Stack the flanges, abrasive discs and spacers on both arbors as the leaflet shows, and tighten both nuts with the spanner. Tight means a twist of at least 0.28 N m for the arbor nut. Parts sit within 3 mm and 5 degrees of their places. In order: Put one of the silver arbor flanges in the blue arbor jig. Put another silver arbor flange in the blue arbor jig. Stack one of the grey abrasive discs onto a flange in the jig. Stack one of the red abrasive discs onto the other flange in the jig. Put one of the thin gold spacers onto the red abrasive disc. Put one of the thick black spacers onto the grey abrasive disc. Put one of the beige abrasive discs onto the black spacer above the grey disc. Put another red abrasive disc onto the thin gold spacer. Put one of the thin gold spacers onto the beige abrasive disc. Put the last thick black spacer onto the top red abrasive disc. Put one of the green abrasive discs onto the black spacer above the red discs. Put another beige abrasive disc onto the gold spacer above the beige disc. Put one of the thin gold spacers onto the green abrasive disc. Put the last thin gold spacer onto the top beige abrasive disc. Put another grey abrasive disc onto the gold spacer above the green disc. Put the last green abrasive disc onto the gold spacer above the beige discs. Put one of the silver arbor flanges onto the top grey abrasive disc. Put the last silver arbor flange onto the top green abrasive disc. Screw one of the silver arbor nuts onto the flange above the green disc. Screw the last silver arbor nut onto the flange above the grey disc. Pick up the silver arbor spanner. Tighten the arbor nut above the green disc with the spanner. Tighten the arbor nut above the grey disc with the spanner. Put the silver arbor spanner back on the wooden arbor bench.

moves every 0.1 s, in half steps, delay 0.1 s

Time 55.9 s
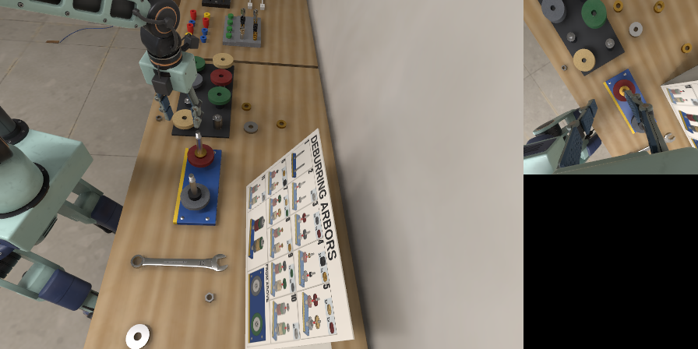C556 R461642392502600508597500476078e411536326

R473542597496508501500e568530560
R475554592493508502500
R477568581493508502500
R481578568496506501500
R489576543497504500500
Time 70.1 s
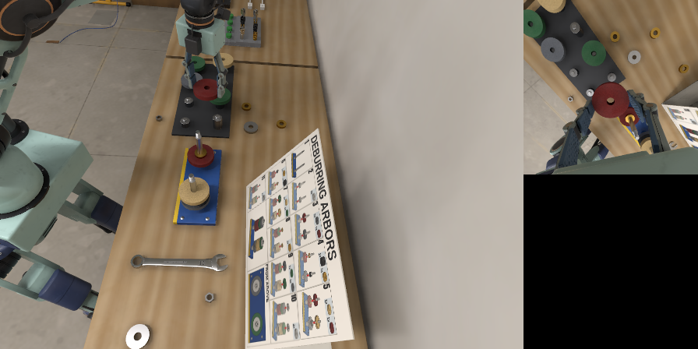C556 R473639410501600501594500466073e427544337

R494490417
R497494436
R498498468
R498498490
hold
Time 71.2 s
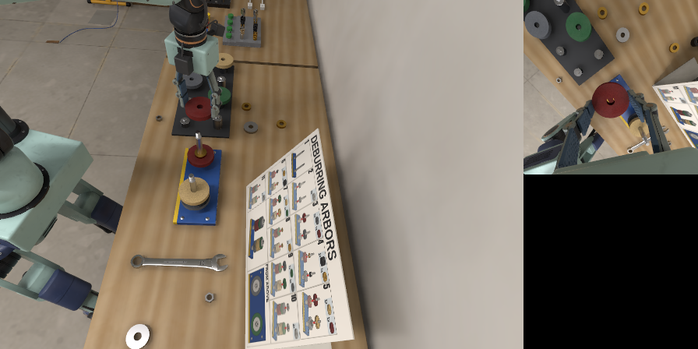C556 R472638392500600500594500466073e417538329

R498514439e477490472
R498526451e487494479
R498534473
R500536492
R500536500
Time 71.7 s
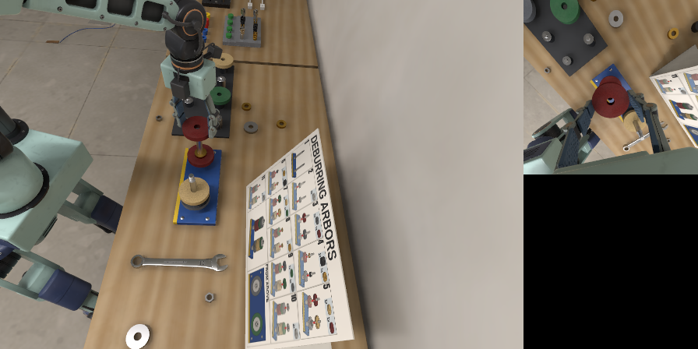C556 R471645381500600500594500466073e415538324

R500538500
R500548500
R500560500
R500570500
R500566500
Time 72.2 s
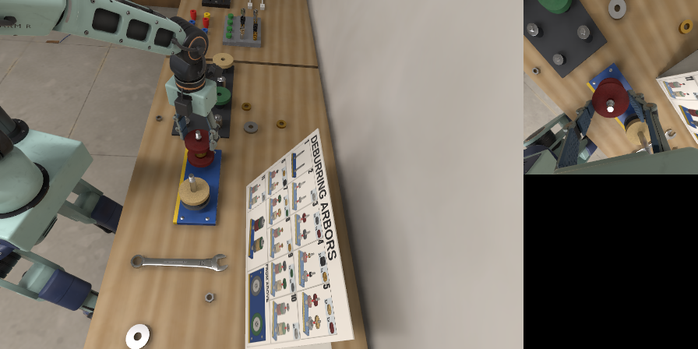C556 R471659382500600500594500466073e423542325

R500548500
R500526500
R501510499
hold
hold
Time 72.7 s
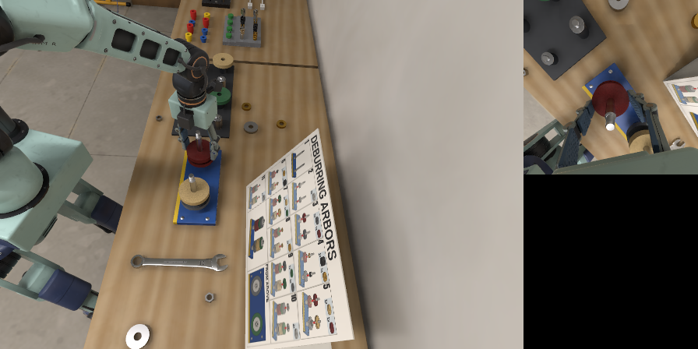C556 R471666382500600500594500466073e427544326

R500502500500500500518
hold
hold
R500500500
hold
hold
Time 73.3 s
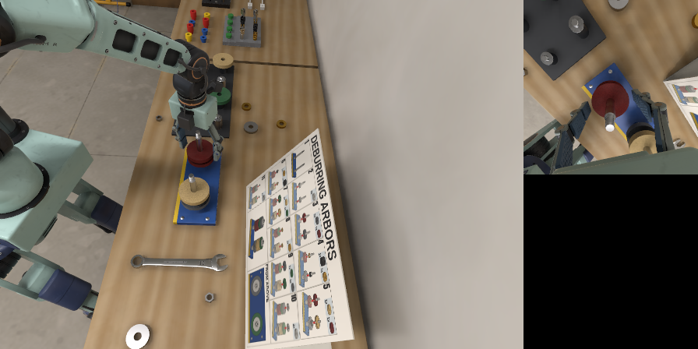C556 R471667381500600500594500466092e427545326

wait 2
R504474510
R512452525500502500500
R524454556500508500500e515510522
R537468586500514500500e540528542
R544480601499516501500
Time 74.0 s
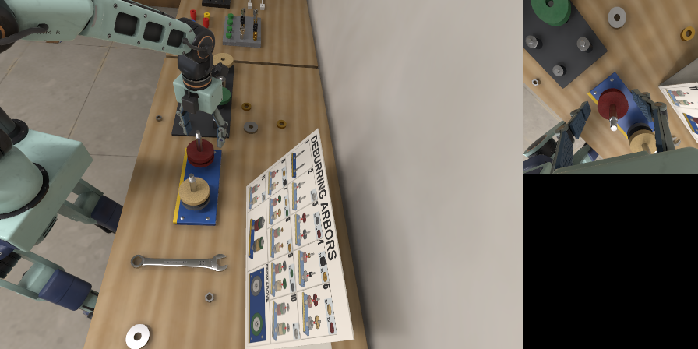C556 R477657393500600500592500460092e430546331

R544486601500516500500
R544494601501514499500
R544498601501514499466
R544506601501516499500
R544512601500516497500
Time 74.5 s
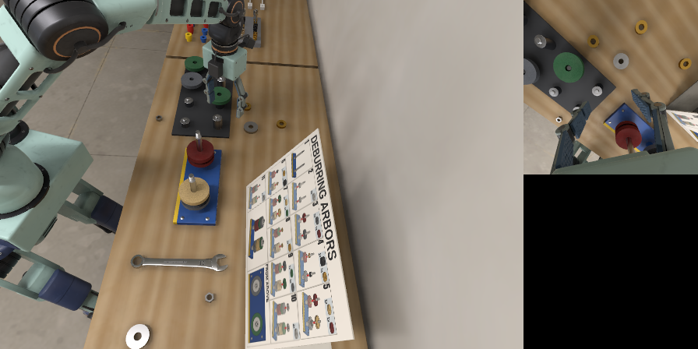C556 R489656421499600500585501447080e443560351

R544522598500514497500
R543532597501514499500
R540550588501516499500
R537564577501516496500
R524570551501512496500
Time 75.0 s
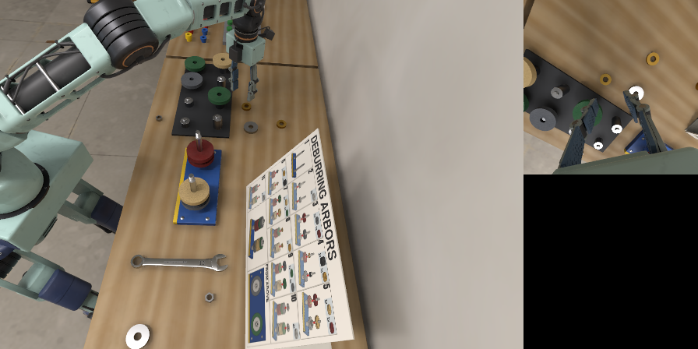C556 R500666445499600499576500435058e448584377

R513562527503508497500
R509536508
R504512501
hold
hold
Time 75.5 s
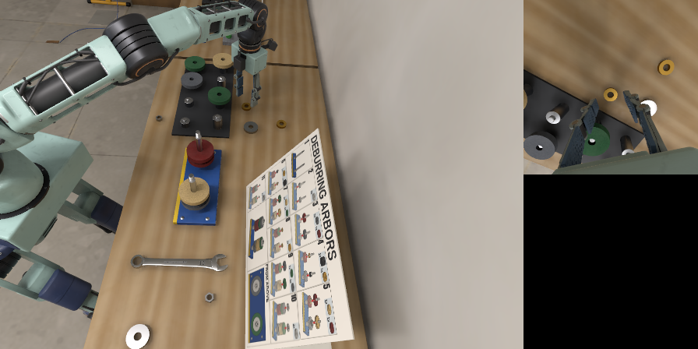C556 R502675449500600500574500433058e449590380

R500500500
hold
hold
R500520500e507514498
R500538500e510522498
R500544500
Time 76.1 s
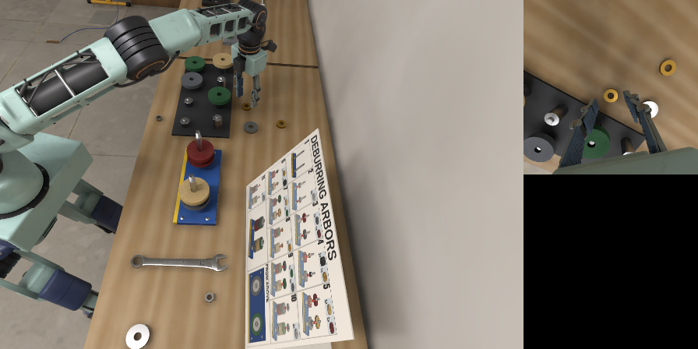C556 R502679449500600500574500433058e450593380

R500534500
R500520500
hold
R500500500
R500500500500500500464
hold
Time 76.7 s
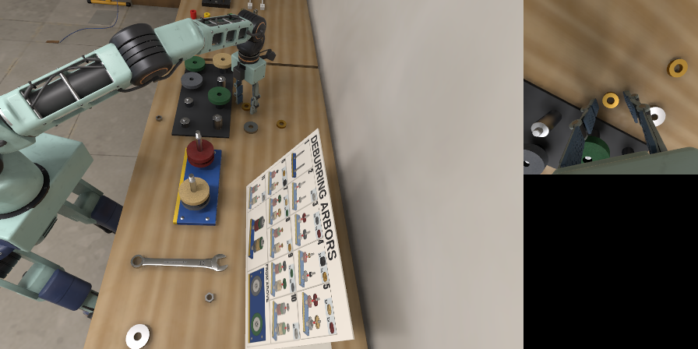C556 R502684449500600500574500433057e450595380

hold
hold
hold
hold
hold
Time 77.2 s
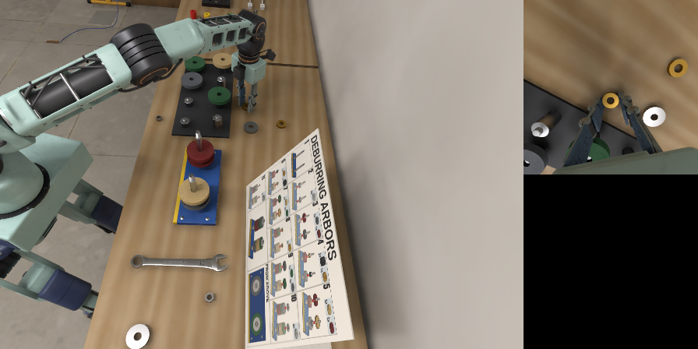C556 R502684449500600500574500433033e450595380

hold
R499472499
R498444493
R494424475
R486420454
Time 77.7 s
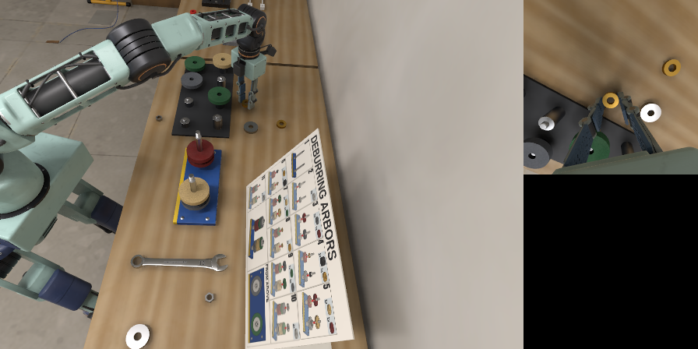C556 R502676447500600500574500433032e449587377

R482424435
R477434423
R476446416e486424420
R474452411e482432421
R474456409e473436424
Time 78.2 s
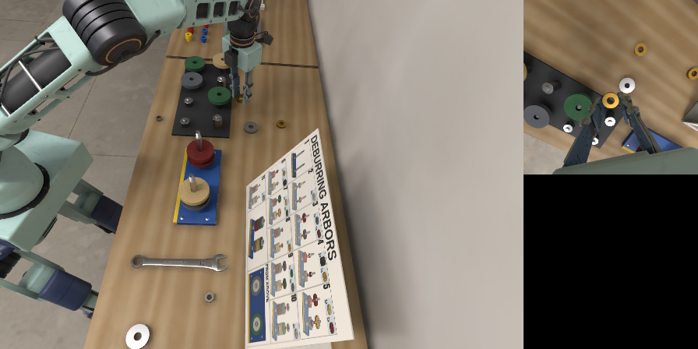C556 R496658428501600501574500433032e445564356

R473460407e468440427
R473464407
R474468406
R474470403
R473470404
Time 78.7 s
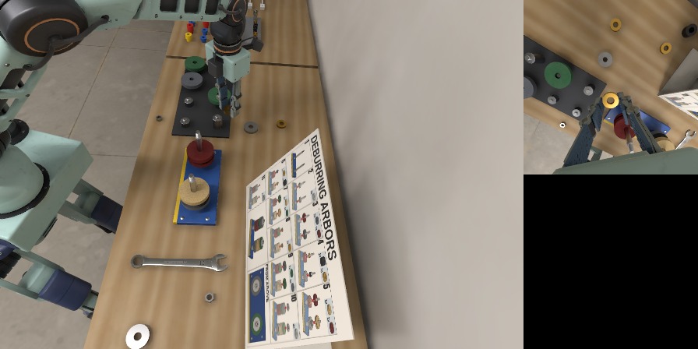C556 R488648402501600501574500433032e432548337

R473472404
R471474403
R473476401e437466456
R474478403
R474480400
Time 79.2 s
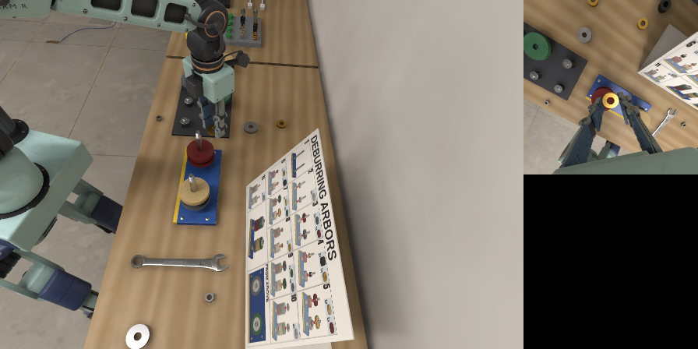C556 R480641376501600500574500433032e414537325

R473480404
R477484420
R482488438
R491494466
hold
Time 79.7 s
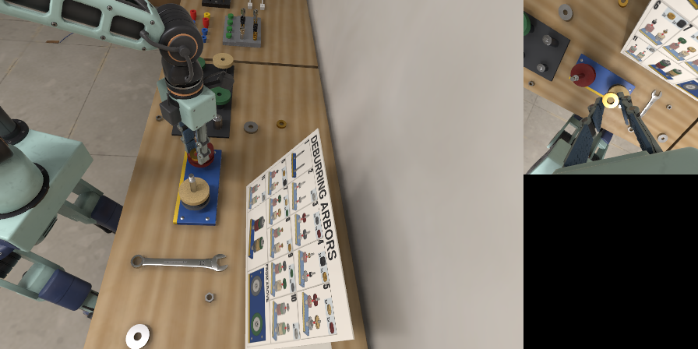C556 R474637355500600501574500433032e399532325

hold
hold
hold
hold
hold
R493504482
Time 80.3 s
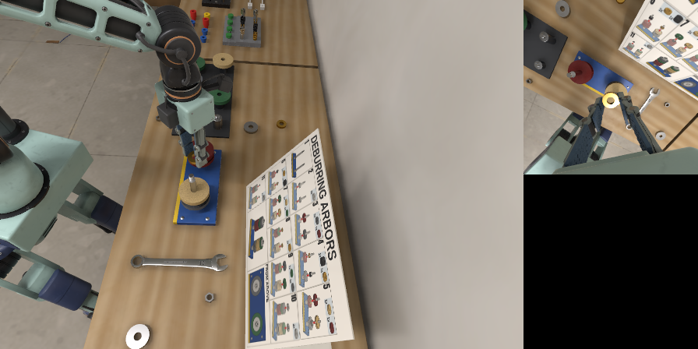C556 R474637355500600500574500433032e399532325

R488508466
R489516465
R492528473
R496534487
R499532499
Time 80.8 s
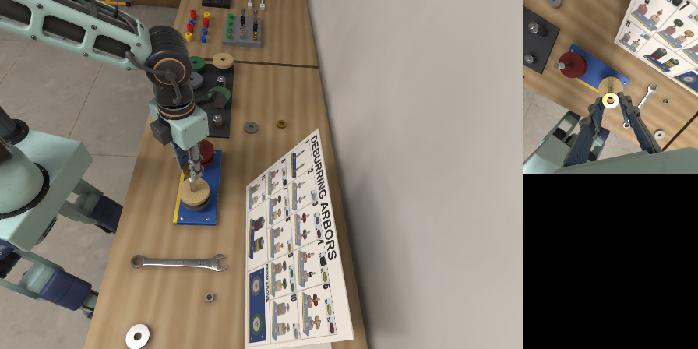C556 R472643348500600500574501433032e398532324

R501530501
R500534500
R500538500
R500542500
R499550499
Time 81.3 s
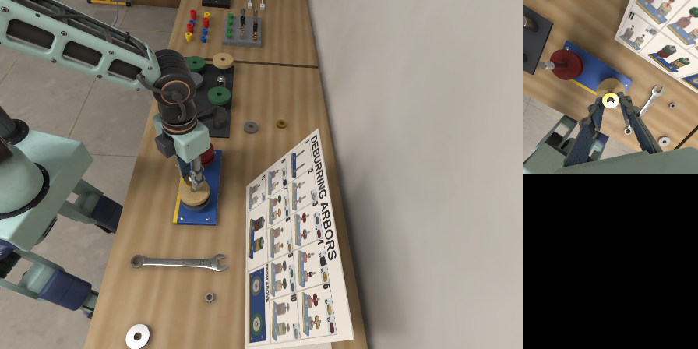C556 R472653348500600500574500433032e404534320

R499552499e534516482
R499536499e525512485
R499520499
R499508499
hold
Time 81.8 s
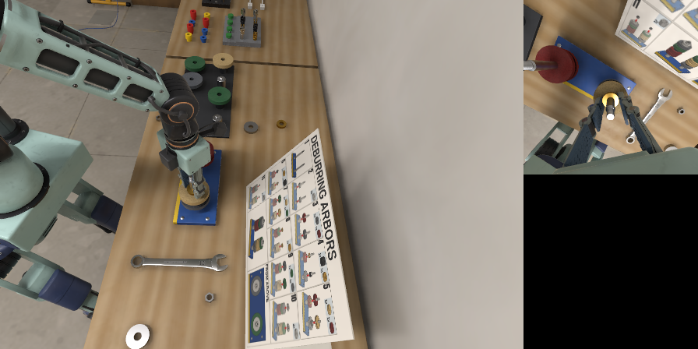C556 R472661348500600500574500433032e410537317

hold
R500502500500500500517
hold
hold
hold
R500500500
